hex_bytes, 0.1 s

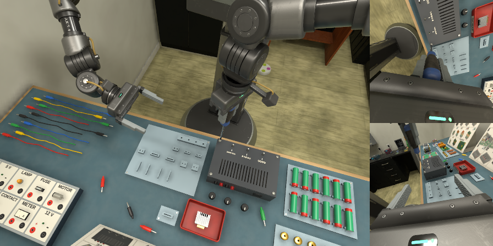R -115 551 372, 89 25 -38, -40 0 -92, 110. L 110 495 331, 0 100 0, -76 0 -65, 29. Base. Camera 719, -1 85 53, 100 2 0

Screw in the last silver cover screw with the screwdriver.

80080080080080080000A7FE7FC7FB8018035C0FFC800800800
